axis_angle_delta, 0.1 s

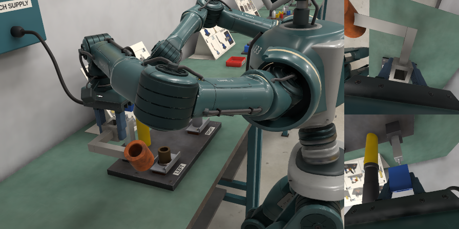R 487 149 1084, 70 -2 -71, 2 100 0, 42. L 411 329 1082, 0 0 -100, 100 -2 0, 45. Base. Camera -48 914 1460, 41 -81 -42, -91 -42 -7

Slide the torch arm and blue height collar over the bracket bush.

right position: -3.0 -0.4 0.7; rotation: -0.31 -0.63 0.71 0.1; gripper: 3.2
left position: 0.0 0.0 0.1; rotation: 0.73 0.68 0.01 0.4; gripper: 3.5
